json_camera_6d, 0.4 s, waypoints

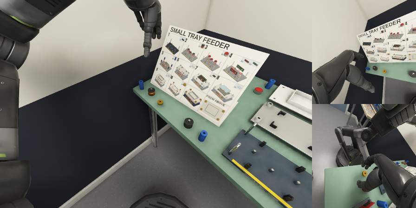R 512 341 184, 3 66 75, -100 3 1, 48, tips 15 16 124, 24 78 125, 6 79 125, -10 40 66, -21 39 59. L -10 -179 377, 3 66 75, -24 73 -64, 96, tips 15 12 123, 21 -106 124, 4 -106 125, -13 -107 122, -28 -104 102. Base. Head 14 42. Camera 478, -3 -66 -75
{"right": {"position": [0.512, 0.341, 0.184], "rotation": [0.018, 0.753, -0.658, -0.999, 0.031, 0.008], "gripper": 0.048, "thumb": [0.015, 0.016, 0.124], "index": [0.024, 0.078, 0.125], "middle": [0.006, 0.079, 0.125], "ring": [-0.010, 0.040, 0.066], "little": [-0.021, 0.039, 0.059]}, "left": {"position": [-0.010, -0.179, 0.377], "rotation": [0.970, 0.161, -0.181, -0.240, 0.733, -0.637], "gripper": 0.096, "thumb": [0.015, 0.012, 0.123], "index": [0.021, -0.106, 0.124], "middle": [0.004, -0.106, 0.125], "ring": [-0.013, -0.107, 0.122], "little": [-0.028, -0.104, 0.102]}, "base": [0.000, 0.000, 0.000], "head": [0.244, 0.734]}

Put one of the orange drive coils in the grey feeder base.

{"right": {"position": [0.512, 0.341, 0.183], "rotation": [0.017, 0.753, -0.657, -0.999, 0.031, 0.009], "gripper": 0.048, "thumb": [0.015, 0.016, 0.124], "index": [0.024, 0.079, 0.125], "middle": [0.006, 0.079, 0.125], "ring": [-0.010, 0.040, 0.066], "little": [-0.021, 0.039, 0.059]}, "left": {"position": [-0.011, -0.179, 0.376], "rotation": [0.970, 0.161, -0.180, -0.240, 0.732, -0.638], "gripper": 0.096, "thumb": [0.015, 0.012, 0.123], "index": [0.021, -0.106, 0.124], "middle": [0.004, -0.106, 0.125], "ring": [-0.013, -0.107, 0.122], "little": [-0.028, -0.104, 0.102]}, "base": [0.009, -0.012, 0.142], "head": [0.244, 0.734]}
